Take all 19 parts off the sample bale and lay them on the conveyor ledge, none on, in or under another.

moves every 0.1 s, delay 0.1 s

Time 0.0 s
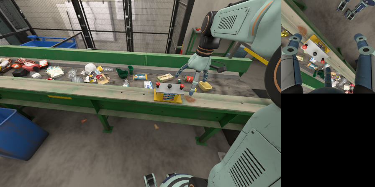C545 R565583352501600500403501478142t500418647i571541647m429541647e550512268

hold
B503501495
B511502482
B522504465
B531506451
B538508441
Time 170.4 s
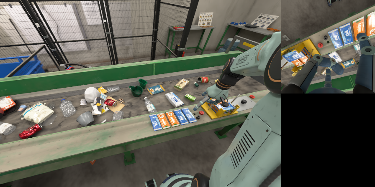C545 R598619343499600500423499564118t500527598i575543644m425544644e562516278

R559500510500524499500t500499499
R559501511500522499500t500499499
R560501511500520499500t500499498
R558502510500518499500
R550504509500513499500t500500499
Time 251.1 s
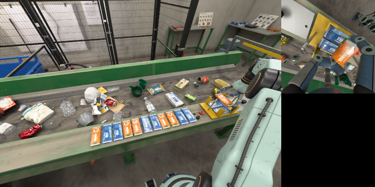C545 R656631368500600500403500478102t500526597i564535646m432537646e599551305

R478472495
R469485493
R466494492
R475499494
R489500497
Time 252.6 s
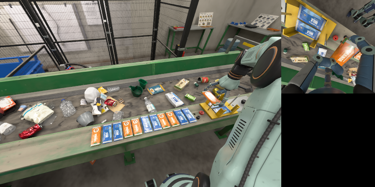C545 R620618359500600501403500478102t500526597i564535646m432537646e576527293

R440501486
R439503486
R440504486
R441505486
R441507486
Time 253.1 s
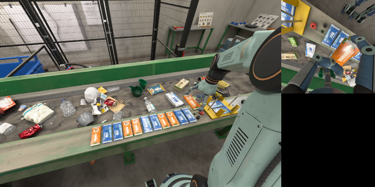C545 R587619352501600500403501478102t500526597i563535646m432537646e559517282

R442508486
R442507486
R441507486
R441507486
R440508486
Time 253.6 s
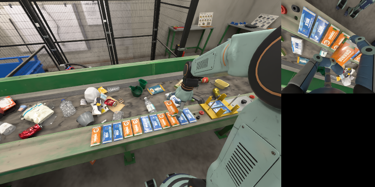C545 R555623344501600500403501477102t500526597i563535646m432537646e550513273

R441508486
R441507487
R440507486499500501500
R439508486
R439508486
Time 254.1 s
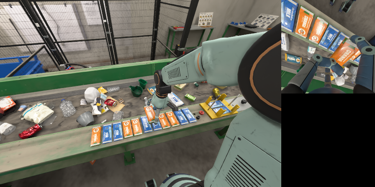C545 R523628336501600500403501477102t500526597i563535646m432537646e544513270

R439508486
R440508486
R440509487
R439508487
R439508486
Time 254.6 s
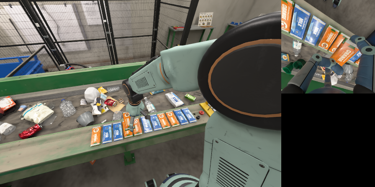C545 R490632328501600500403501477102t500526597i563535646m432537646e534516275

R440508486
R440508486
R440508487
R439509487
R439510486
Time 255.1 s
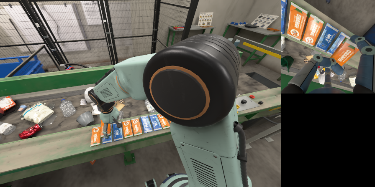C545 R458636321501600500403501478102t500526597i563535646m432537646e517522279

R440513486
R446521488
R453530490
R469535493
R486534498
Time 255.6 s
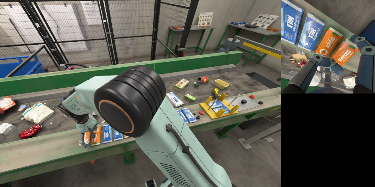C545 R430647314501600500403501477102t500526597i563535646m432537646e496536282

R495525500
R499514501
R501507500
hold
hold
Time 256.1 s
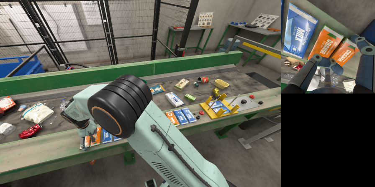C545 R427657313500600500403500477102t500526597i563536646m432537646e490543284

hold
Rt500499498i500500501m496502499
Ri501501501
Rm495503499
Ri502501501m496503499
Ri503502500m496502499
Rt500501501i505503499
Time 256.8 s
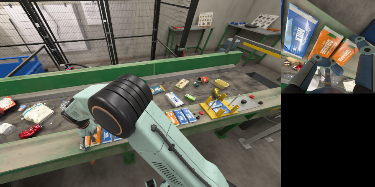C545 R428657313500600500403499477109t500525595i566537647m425541644e490543284

Ri508504497
Rt500501501i510505495m501500500
Rt500501501i506504497m501500500
Rt500501502i502502500m500501501
Rt500501502m500501500
Rt500500501i499500501m500501500
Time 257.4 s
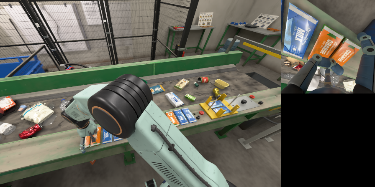C545 R428657313500600500403500477118t500527597i576543643m424542644e490543284

R500498500t500499498
R500488500t500499499m500501500
R502477501t500499499
R513466503500502500500t500499499
R527461506500504499500
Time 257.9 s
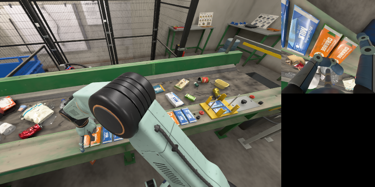C545 R428653314499600500403499477117t500526597i575543645m425543644e492540283

R543468510500507499500
R554480513500508500500
R561487514500510500500t500501501
R562490514499511499500
R563491514499511499500t500501501
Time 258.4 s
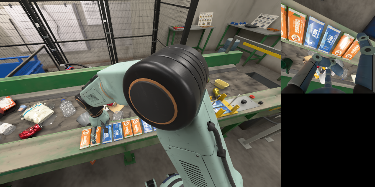C545 R452637319499600501400499490117t500526596i575543645m425543644e511525280

R562492515500512499500t500501501
R562492515500513499500t500501502
R563492514500514499500t500500501
R563492514500514499500t500499499
R561492514500514498500t500499499
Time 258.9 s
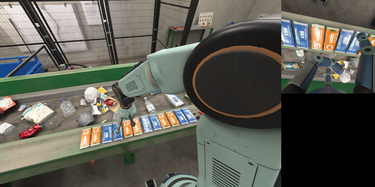C545 R486632326499600500401499514118t500527598i575543645m425543644e531516275

R562492515500515498500t500499499
R562492515500515499500t500499498
R563492514500516499500
R562492514500516499500t500500499
R563491515500516499500
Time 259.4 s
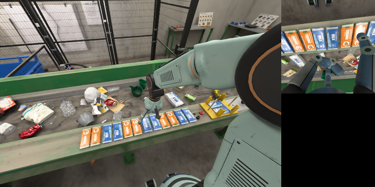C545 R520628334499600500409499541117t500525595i575543645m425543644e543512269

R563491515500515498500t500501501
R564492515500516498500
R563493515500516499500t500501502
R562493515500515499500
R562492515500515498500t500501502
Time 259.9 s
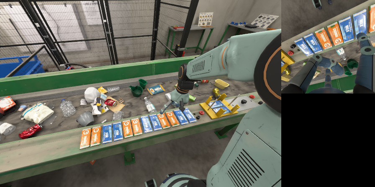C545 R554623341498600500425499566118t500527597i575543645m425543644e549512270

R563492515500515498500t500500501
R563492515500515499500t500499499
R564493515500514499500t500499499
R563495514500513499500t500499499
R563497514500513499500t500499498
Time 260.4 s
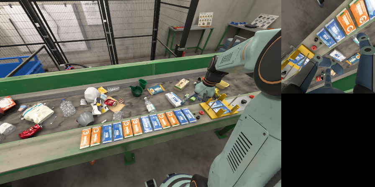C545 R588619348499600500445499584117t500526597i575543645m425543644e558516279

R564498515500513499500
R564500515500512498500t500500499
R564501515500511498500
R564501515500510499500t500500501
R562502514501509499500t500501501
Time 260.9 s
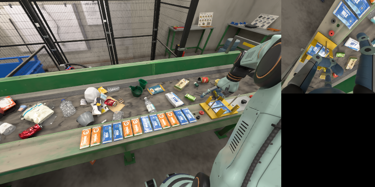C545 R622617356499600499466500594117t500526595i575543645m425543644e575525291

R556503512501507499500t500501502
R546504510500505499500
R528507507t500501502
R512508503t500500501
R504505501t500499499
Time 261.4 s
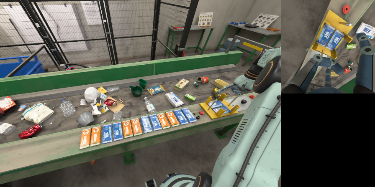C545 R648619362499600499477501597118t500527598i575543645m425543644e591540299

Rt500499499
Rt500499499
Rt500499498
R499502501
R499512500t500500499
R500524500
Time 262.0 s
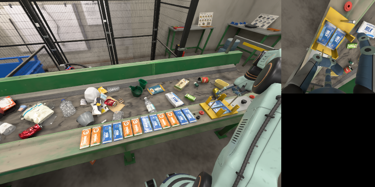C545 R650620362500600500477500597117t500526596i575543645m425543644e592540300

R500535500t500501501
R500540500
R500542500501501500500t500501501
R500540500t500501502
R500536499500500500500
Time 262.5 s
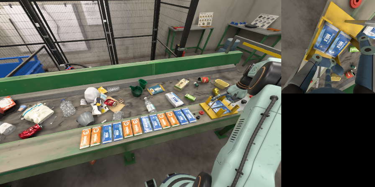C545 R649639362500600500478500597118t500527597i575543645m425543644e595545303

R500529500
R500519500t500499499
R500511500
hold
R500501500t500499498
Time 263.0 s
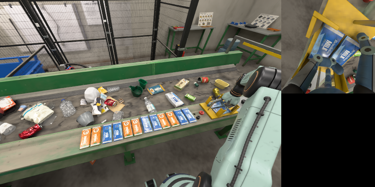C545 R649653362500600500477500597117t500527597i575543645m425543644e597551306

hold
Rt500500499
Ri496498501m506497502
Rt500500501i497499501m503498501
Ri497499501m503498501
Rt500501502i497499501m503498501
hold
Rt500501502i498498500m503499500
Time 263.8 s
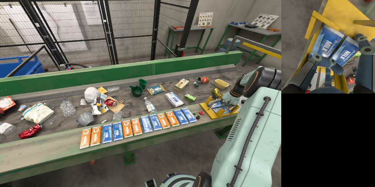C545 R649653362500600500477500597111t500526597i571541646m429541646e597551306

Rt500500501i498498500m502499500
Rt500499498i498498500m503499500
Rt500499499i497498500m503498500
Rt500499498i496498500m503498500
Ri495498501m504497501
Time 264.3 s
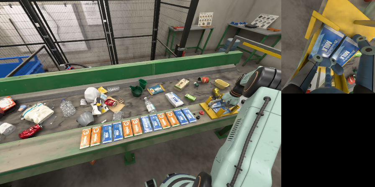C545 R649653362500600500477500597104t500526597i567538646m434538646e597551306

Ri493498501m506497501
Ri491498502m507497502
R500499500i491498502m506498501
R500493498m506499501
R501487496t500501501m507500501
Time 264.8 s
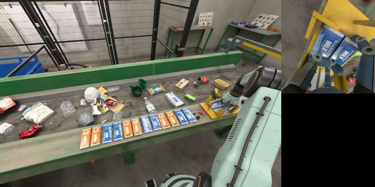C545 R649652362500600500477500597101t500526596i565537646m434536646e597551306

R502481491
R503474488
R502462491
R500451497
R498447500
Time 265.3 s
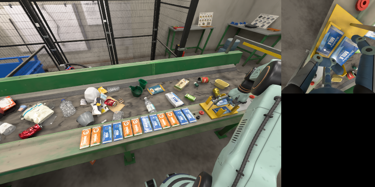C545 R650637358500600500477500597102t500527597i565537646m434537646e594543301

R494450499
R485464497
R479482495
R485492496
R495498499
